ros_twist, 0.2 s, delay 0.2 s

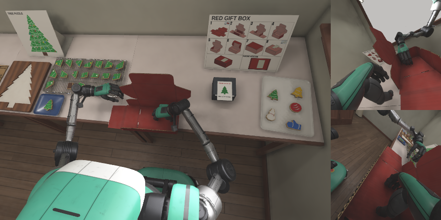R 461 -45 817, 1 0 -100, 5 100 0, 64, tips 15 7 125, 21 86 125, 4 86 125, -13 87 122, -26 85 110. L 547 222 871, -4 -60 -80, -30 77 -56, 32, tips 15 -22 125, 21 -69 125, 4 -69 125, -12 -71 122, -27 -71 109. Base. Camera 149 -210 1764, 36 16 -92, 13 -98 -12

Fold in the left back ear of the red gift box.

right_twist: {linear: {x: 0.000, y: 0.000, z: 0.000}, angular: {x: 0.00, y: 0.00, z: 0.00}}
right_gripper: {position: 0.063}
right_thumb: {thumb_x: 0.000, thumb_y: 0.000, thumb_z: 0.000}
right_index: {index_x: 0.000, index_y: 0.000, index_z: 0.000}
right_middle: {middle_x: 0.000, middle_y: 0.000, middle_z: 0.000}
right_ring: {ring_x: 0.000, ring_y: 0.000, ring_z: 0.000}
right_little: {little_x: 0.000, little_y: 0.000, little_z: 0.000}
left_twist: {linear: {x: -0.007, y: -0.069, z: -0.062}, angular: {x: 0.00, y: 0.00, z: 0.00}}
left_gripper: {position: 0.016}
left_thumb: {thumb_x: 0.000, thumb_y: -0.053, thumb_z: -0.015}
left_index: {index_x: -0.005, index_y: 0.032, index_z: -0.010}
left_middle: {middle_x: 0.000, middle_y: 0.018, middle_z: -0.005}
left_ring: {ring_x: 0.000, ring_y: 0.000, ring_z: 0.000}
left_little: {little_x: 0.000, little_y: 0.000, little_z: 0.000}
cmd_vel: {linear: {x: 0.000, y: 0.000}, angular: {z: 0.00}}
